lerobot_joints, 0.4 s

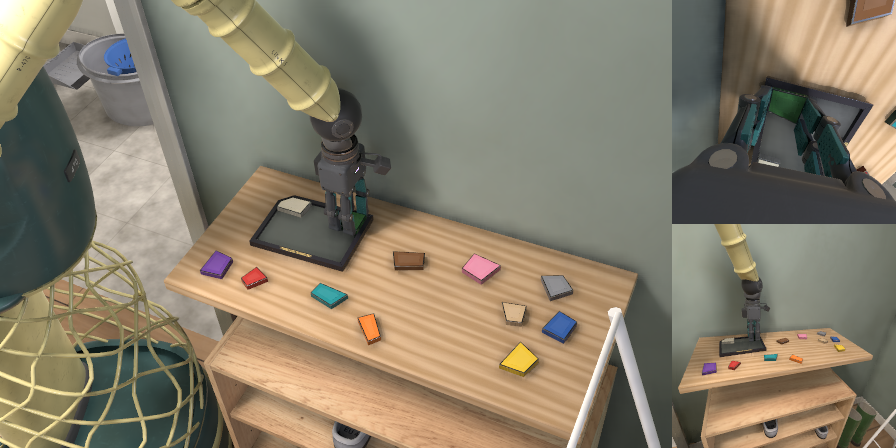R joints 140 -15 16 107 2 -31 43, 678 17 32, 0 0 -100, -39 -92 0, 42. Torso joints 629. Base. Camera 840 -1040 1076, -12 70 -71, 99 8 -10
{"j1.pos": 140.0, "j2.pos": -14.9, "j3.pos": 15.7, "j4.pos": 107.1, "j5.pos": 1.6, "j6.pos": -30.7, "j7.pos": 43.3, "grip.pos": 38, "t1.pos": 629.4, "forward.pos": 0.0, "left.pos": 0.0, "turn_left.pos": 0.0}

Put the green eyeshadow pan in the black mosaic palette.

{"j1.pos": 139.9, "j2.pos": -14.8, "j3.pos": 15.7, "j4.pos": 107.0, "j5.pos": 1.6, "j6.pos": -30.7, "j7.pos": 43.3, "grip.pos": 51, "t1.pos": 629.4, "forward.pos": 0.2, "left.pos": 0.0, "turn_left.pos": 0.0}
